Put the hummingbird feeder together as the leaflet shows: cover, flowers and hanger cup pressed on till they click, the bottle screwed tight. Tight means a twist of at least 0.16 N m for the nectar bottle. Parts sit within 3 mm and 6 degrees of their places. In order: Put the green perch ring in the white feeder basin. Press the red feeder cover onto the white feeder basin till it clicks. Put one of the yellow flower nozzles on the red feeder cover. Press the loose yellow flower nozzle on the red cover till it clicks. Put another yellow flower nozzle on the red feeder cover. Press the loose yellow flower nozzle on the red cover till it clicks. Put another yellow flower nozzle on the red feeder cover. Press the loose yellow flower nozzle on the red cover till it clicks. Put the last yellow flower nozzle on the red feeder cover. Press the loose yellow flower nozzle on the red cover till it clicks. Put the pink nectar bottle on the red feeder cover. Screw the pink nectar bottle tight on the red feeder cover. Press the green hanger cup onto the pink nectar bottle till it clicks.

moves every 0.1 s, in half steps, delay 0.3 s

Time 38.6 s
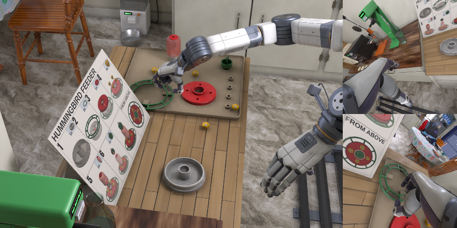C541 R502758579500600501411500545024t517520607i516574608m506543575r490540566l478539559e602706599 L572703432500600499594500535096t515512623i521394624m504394625r487393622l472396602e624653362

hold
hold
hold
R500502500
R499508502
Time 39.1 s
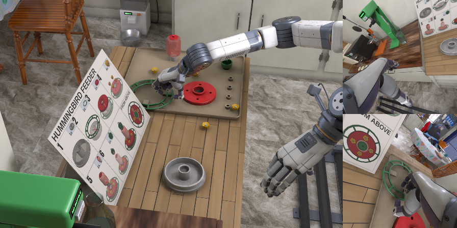C541 R502764579500600501410499543024t517520607i516574608m506543575r490540566l478539559e602708598 L572703432500600499594500535096t515512623i521394624m504394625r487393622l472396602e624653362

R499512502
R500512500
R500512500
R500512500
R500512500
R500512500
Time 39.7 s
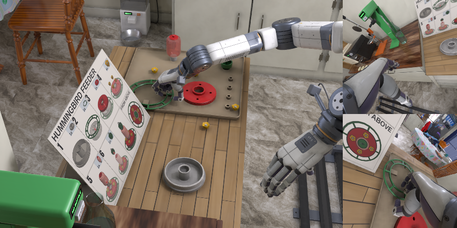C541 R502766579500600501409499543024t517520607i516574608m506543575r490540566l478539559e602709597 L572703432500600499594500535096t515512623i521394624m504394625r487393622l472396602e624653362

R502510501
hold
R500500500
hold
hold
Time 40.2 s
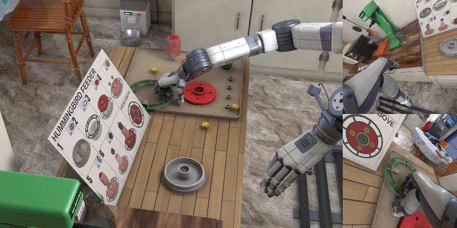C541 R502769580500600501410499543024t517520607i516574608m506543575r490540566l478539559e603711597 L572703432500600499594500535096t515512623i521394624m504394625r487393622l472396602e624653362

Rt501511500i501489500
Rt501513500i502488500
Ri502488500
Rt500502499i500499499
Rt499496498i500497497m500500499r500500499
Rt500500497i501493496m500500497r500500497l501500498
Rt500504497i501491496
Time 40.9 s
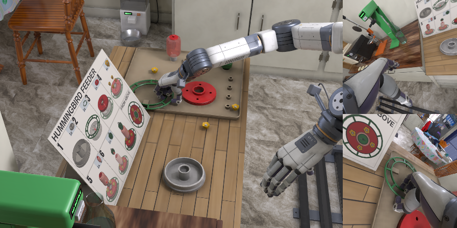C541 R502769580500600501410499543011t517528608i518565609m506543575r490540566l478539559e603711597 L572703432500600499594500535096t515512623i521394624m504394625r487393622l472396602e624653362

Rt501506498i501494498m500500497r500500497l501500497
Rt501508498i502492498m500500497r500500497
Ri502491497m500500497r500500497l501500497
Rm500500497r500500497
Ri501490496m500500497r500501497l500500498
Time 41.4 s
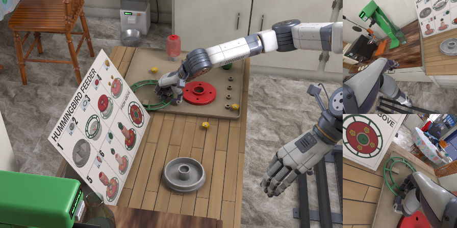C541 R502769580500600501410499543011t517527606i518563607m507543571r490540563l479539557e603711597 L572703432500600499594500535096t515512623i521394624m504394625r487393622l472396602e624653362

Rm500500497r500501497l500500498
R500492500
R500474500m500500497r500501498l500501498
R500448500499498502500
R500422500
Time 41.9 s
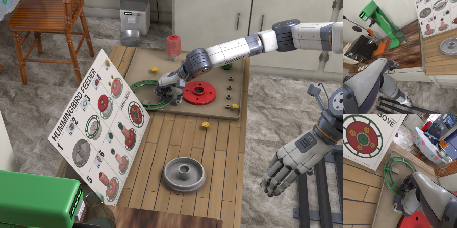C541 R502769580500600501410499543010t518528607i518563608m507543566r490540559l479539553e603711597 L572703432500600499594500535096t515512623i521394624m504394625r487393622l472396602e624653362

R500402496500496500500m500501499r499501499l500501499
R503390490
R505386485498496499500e491444518
R509390478498494499500e491448514
R512394466e487462505
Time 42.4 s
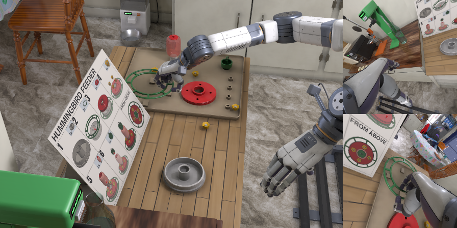C541 R502754579499600501409499541010t518528607i518563608m507544563r490541557l478540551e602703600 L572703432500600499594500535096t515512623i521394624m504394625r487393622l472396602e624653362

R516398452498496499500
R521408437498496499500
R524424423500496500500
R527442411500496500500
R529458398498494499500
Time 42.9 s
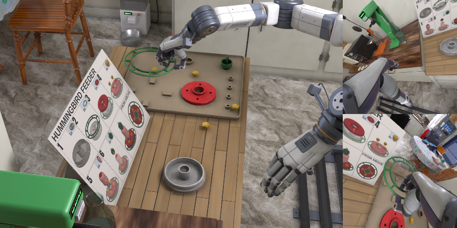C541 R505725572499600500407499538011t518528607i518563608m507544563r490542556l478541551e600692603 L572703432500600499594500535096t515512623i521394624m504394625r487393622l472396602e624653362

R532472393
R535484390498496499500
R535492390498496499500
R536502389498494499500e452510448
R535514390e456490459
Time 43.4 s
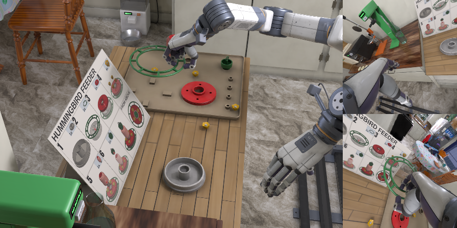C541 R513710548499600499406499534011t518528607i518563608m507544563r490542556l478541551e589698594 L572703432500600499594500535096t515512623i521394624m504394625r487393622l472396602e624653362

R534522392500496500500e456482459
R533532394498496499500e457484455
R532542396498494499500e461488452
R531556404e469506449
R527570416498496499500
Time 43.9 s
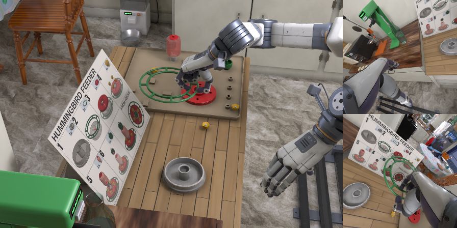C541 R521711521499600499405499531011t518528607i518563608m507544563r490542556l478541551e576699581 L572703432500600499594500535096t515512623i521394624m504394625r487393622l472396602e624653362

R523584429498496499500
R517596446498494499500
R513602464
R509604478498496499500
R506598487498496499500e519532502
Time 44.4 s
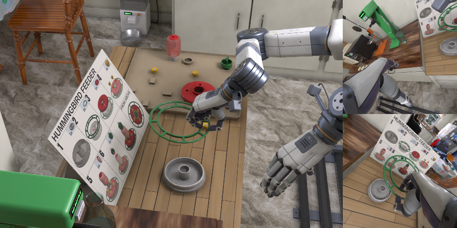C541 R529728495499600498404500527010t518528607i518563608m507544563r490542556l478541551e569704568 L572703432500600499594500535096t515512623i521394624m504394625r487393622l472396602e624653362

R503582495e515522505
R500560500499498502500
R500540500
R500524500
R500510500
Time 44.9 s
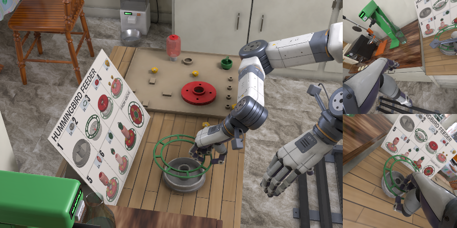C541 R531751489500600497403501523010t518528607i518563608m507544563r490542556l478541551e573714566 L572703432500600499594500535096t515512623i521394624m504394625r487393622l472396602e624653362

hold
hold
R500500500
hold
hold
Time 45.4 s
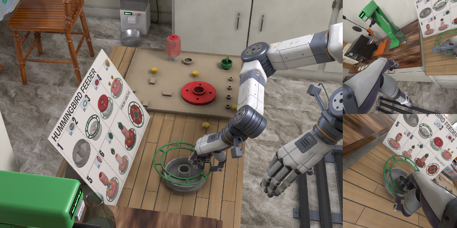C541 R531759489500600497403500523010t518528607i518563608m507544563r490542556l478541551e575716566 L572703432500600499594500535096t515512623i521394624m504394625r487393622l472396602e624653362

R497502501501500494500
R497504501499500479500
R496506503498498468500
R496508503499498466500
R497508501498498472500
R500508500499500484500
R503508499
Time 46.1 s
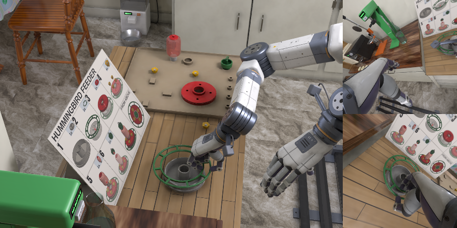C541 R531760489516599496404516522010t518528607i518563608m507544563r490542556l478541551e574715565 L572703432500600499594500535096t515512623i521394624m504394625r487393622l472396602e624653362

R505506498
R510506498
R507508499
R504510500
R500512500
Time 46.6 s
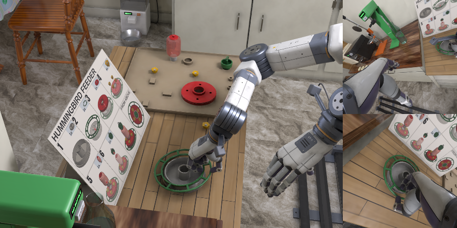C541 R532762489526597496406526522010t518528608i518563608m507544563r490542556l478541551e573715564 L572703432500600499594500535096t515512623i521394624m504394625r487393622l472396602e624653362

R500512500
R500512500
R500498500
hold
hold
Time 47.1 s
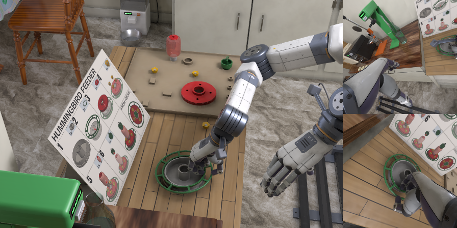C541 R533765489525597496406526522010t518528608i518562607m507544563r490542556l478541551e574716564 L572703432500600499594500535096t515512623i521394624m504394625r487393622l472396602e624653362

hold
hold
hold
R501484498
R500468500500498500500
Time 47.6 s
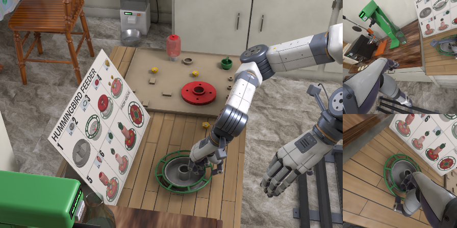C541 R533764489526597496406526522010t518528608i518562608m507544563r490542556l478541551e574716564 L572703432500600499594500535096t515512623i521394624m504394625r487393622l472396602e624653362

R498452504500494496500
R495452506499490493500
R492476507497488492500t499507495i501492497m500501500r500501500l500501500
R491508509499490493500
R495524506
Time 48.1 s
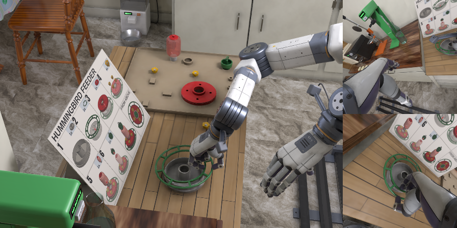C541 R533757489527596496406528519010t518528608i518562608m507544563r490542556l478541551e573714564 L572703432500600499594500535096t515512623i521394624m504394625r487393622l472396602e624653362

R496522503501498498500
R498512499
R500504500
hold
R500502500
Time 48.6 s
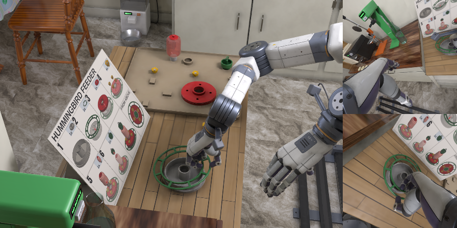C541 R531759491532595498406532513011t518528608i518562608m507545563r490543556l478542551e573713565 L572703432500600499594500535096t515512623i521394624m504394625r487393622l472396602e624653362

hold
hold
hold
R503504499499500502500
R504508500497500505500
R502510501
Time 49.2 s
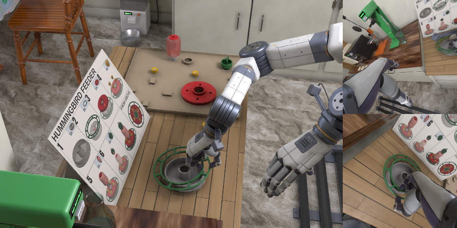C541 R531759491532595498406532514011t518528608i518562608m507545563r490543556l478542551e573713565 L572703432500600499594500535096t515512623i521394624m504394625r487393622l472396602e624653362

R502512501
R504510500
R508506497
R507504499
R507508499
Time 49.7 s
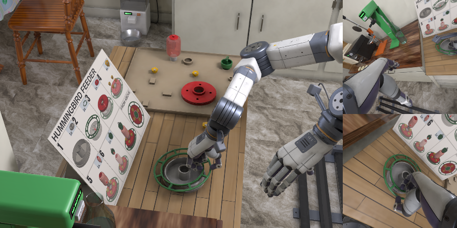C541 R532762491529595497405530513011t518528608i518562608m507545563r490543556l478542551e574714566 L572703432500600499594500535096t515512623i521394624m504394625r487393622l472396602e624653362

R502512501
R500512500
R500512500
R500500500
Rt500507494i501493498
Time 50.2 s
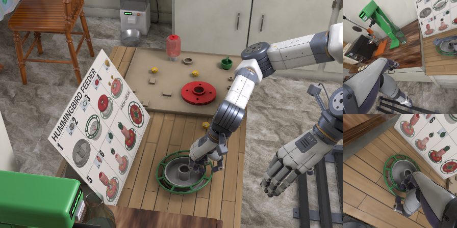C541 R533764490530595497405530513011t518528608i518562608m507545563r490543556l478542551e575715566 L572703432500600499594500535096t515512623i521394624m504394625r487393622l472396602e624653362

hold
hold
hold
hold
Rt499506496
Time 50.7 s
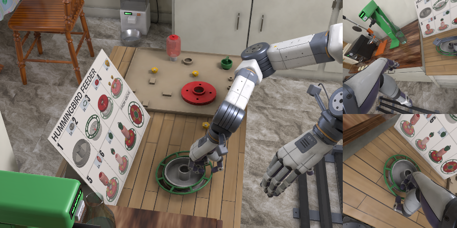C541 R533764490529596497405530513011t518528607i518563608m507545563r490543556l478542551e575716566 L572703432500600499594500535096t515512623i521394624m504394625r487393622l472396602e624653362

R500500500t500503499i501496499
R500498500t500499500i500500501
R500496500t500497500i500502500
R500494500t499496499i499505499
R500480500t499490500i499512499m500499503r500499502l501499502
R500466504t499493500i499510499m500500506r501497504l500499503
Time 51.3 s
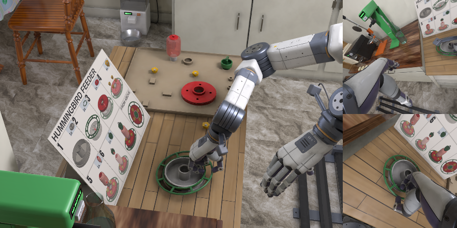C541 R533764490529596497405530513011t518528608i518563608m507545563r490543556l478542551e575715566 L572703432500600499594500535096t515512623i521394624m504394625r487393622l472396602e624653362

R499460524501500503500i499506500m500500506r500498506l501498505
R501464549502500505500t500500499i500501500m500500506r500499504l500499504
R498468577501498507500m500499505l500500503
R497476598501498507500t499501499m500499504r500500502l500500502
R496480609500498509500r500500502
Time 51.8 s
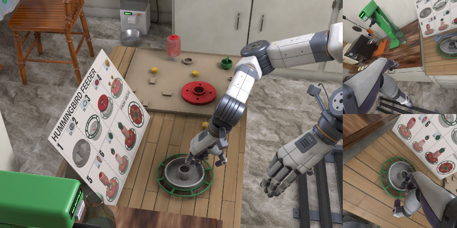C541 R533758492529596497405529513026t517519607i516575607m507545568r490540560l478541554e575713568 L572703432500600499594500535096t515512623i521394624m504394625r487393622l472396602e624653362

R496484614500498509500r500500502l501500501
R497486612502498510500r500500502l501500501
R497488612502498510500r500500502
R499490613500498509500l500499501
R499492613500498509500
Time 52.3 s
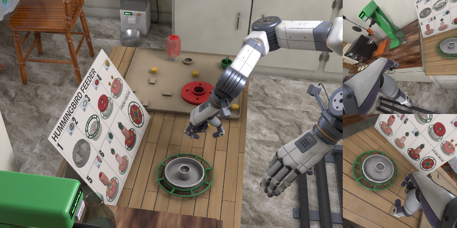C541 R532752517521598498403521512025t516520606i517575608m507544574r490540564l478540558e585702589 L572703433500600499594500535096t515512623i521394624m504394625r487393622l472396602e624653362

R497492612502498510500l500499501
R495492611502498510500
R495492611500498509500
R496494614500498509500e548412512
R498498610500498509500e545430508
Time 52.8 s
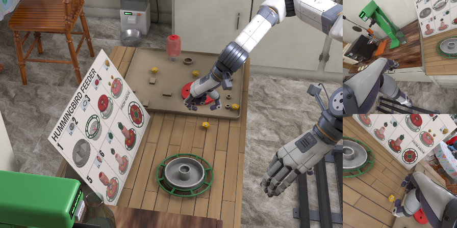C541 R532749547512599500401512510025t516520606i517575608m507544574r490540566l478539559e602678607 L572703433500600499594500535096t515512623i521394624m504394625r487393622l472396602e624653362

R498502606500500509500e534444503
R497508598500500509500
R497516585501498507500
R498526559501498507500
R500534533
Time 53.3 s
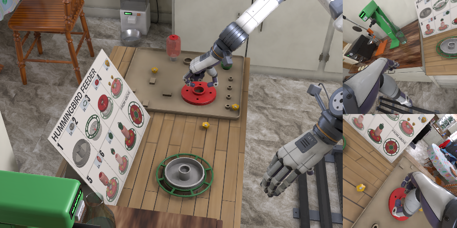C541 R530748576504600500400504509025t516520606i517575608m507544574r490540566l478539560e614656610 L572703432500600499594500535096t515512623i521394624m504394625r487393622l472396602e624653362

R499534515501500503500
R499526506
R500514500
hold
R500502500
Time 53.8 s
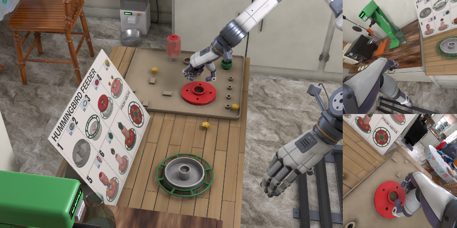C541 R530755590500600501400500508025t516520606i517575608m507544574r490540566l478539560e615655610 L572703432500600499594500535096t515512623i521394624m504394625r487393622l472396602e624653362

hold
hold
hold
Rt501499501i500501502m500500501
Rt501495508i500507510m499501512
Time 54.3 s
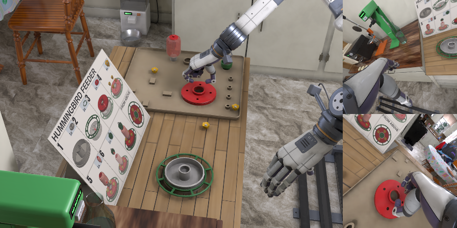C541 R530757590499600501400499508025t516520606i517575608m507544574r490540566l478539560e614657610 L572703432500600499594500535096t515512623i521394624m504394625r487393622l472396602e624653362

Rt501485516i502519516m498509532
Rt499476515i504524513m499538546
Rt498476508i506520505m501559536
Rt500484502i505510501m502544518
Rt500494500i503504500m501525502
Rt499497499m500511499
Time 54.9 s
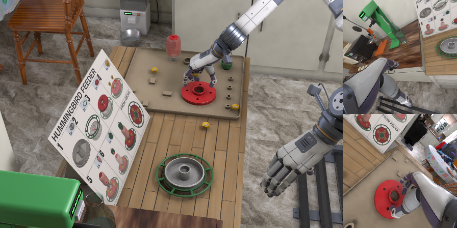C541 R530757590499600501400499508068t516500623i519599625m504566617r490540566l478539560e614657610 L572703432500600499594500535096t515512623i521394624m504394625r487393622l472396602e624653362

hold
hold
Rt500499500m500501500
hold
hold
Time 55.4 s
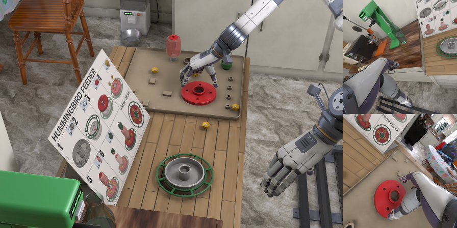C541 R530757590499600501400499508096t515489623i523605624m506605625r490540566l478539560e614657610 L572703432500600499594500535096t515512623i521394624m504394625r487393622l472396602e624653362

hold
Rt500507502i500493501m500492501
R500504500t500512501i500488501m500487500
R499508502i501489500m500488500
R499512502t500511500m500488500
R499512502t500512500i500492499m500489500
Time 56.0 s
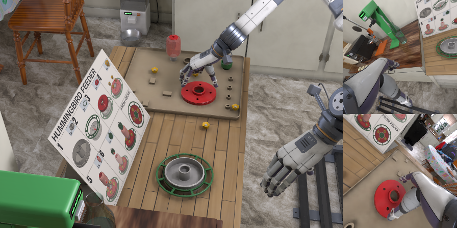C541 R530757590499600501400499508096t515489623i523603625m506605625r490540566l478539560e614657610 L572703432500600499594500535096t515512623i521394624m504394625r487393622l472396602e624653362

R499512502t500504500i500499500m500499500
R500512500t500508500i500496500m500497500r500500499l500501499
R500512500t500499500i500499500m500499500r500501500l501500500
R500512500t500505500i500496500m500495500r500500499l501500499
R500512500t500501500i500496500r500500501l500500501
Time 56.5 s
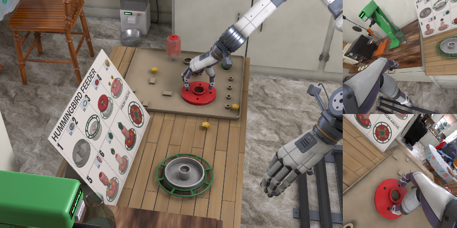C541 R530760591499600501400499508065t515507624i524588625m506587625r490540566l478539560e614658610 L572703432500600499594500535096t515512623i521394624m504394625r487393622l472396602e624653362

R500512500t500506500i500497500r500500499l500500499
R500508500t500501500i500499500r500500501l500500501
R500504500t500499500
hold
hold
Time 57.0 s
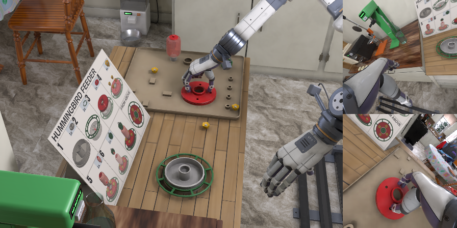C541 R530763591499600501400499508058t515511625i524584625m506583625r490540566l479539559e613661610 L572703432500600499594500535096t515512623i521394624m504394625r487393622l472396602e624653362

Rt500504500i500495500m500495500
hold
Ri500495500
Rt500504500i500495500m500495500
Rt500504500i500495500m500495500
Rt500504500i500495500m500495500
